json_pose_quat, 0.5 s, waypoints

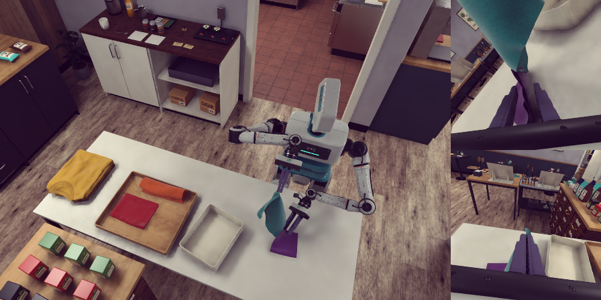R 475 -90 407, 88 0 -47, 0 -100 0, 2. L 495 1 50, 88 -29 -38, -46 -70 -54, 36. Base. Camera 1346 -31 1721, -59 -24 -77, -37 93 -1
{"right": {"position": [0.475, -0.090, 0.407], "rotation": [0.001, 0.857, -0.002, 0.515], "gripper": 0.002}, "left": {"position": [0.495, 0.001, 0.050], "rotation": [0.085, -0.739, 0.377, -0.552], "gripper": 0.036}, "base": [0.000, 0.000, 0.000]}

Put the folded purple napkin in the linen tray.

{"right": {"gripper": 0.001}, "left": {"position": [0.500, 0.000, 0.048], "gripper": 0.027}}
